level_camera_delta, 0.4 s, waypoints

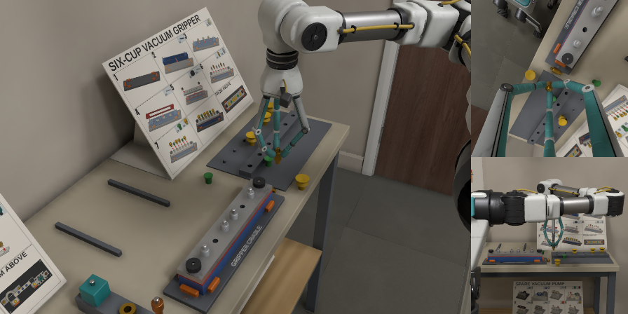R 80 564 797, 0 100 0, -87 -1 49, 13, tips 0 -13 199, 10 6 199, -11 7 199. Base. Camera 659, -1 59 81, 100 2 0

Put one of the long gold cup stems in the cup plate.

R416475359500500499487t500506498i494496498m508495497 B500500500
